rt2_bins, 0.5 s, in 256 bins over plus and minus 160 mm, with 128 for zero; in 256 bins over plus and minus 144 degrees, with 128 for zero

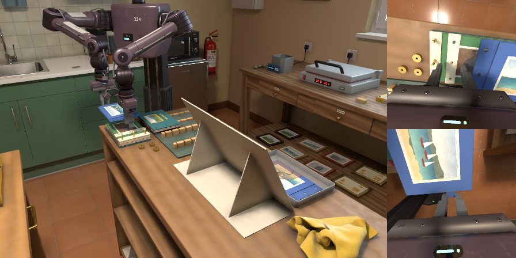R 406 -36 92, 0 0 -100, 78 -63 0, 16. L 555 189 79, 0 0 -100, -62 -79 0, 40. Base. Camera 1550 837 603, -85 -30 -43, -33 94 0

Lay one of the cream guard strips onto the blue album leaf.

0 128 128 128 128 128 128 239 127 128 107 128 128 128 167 128 128 128
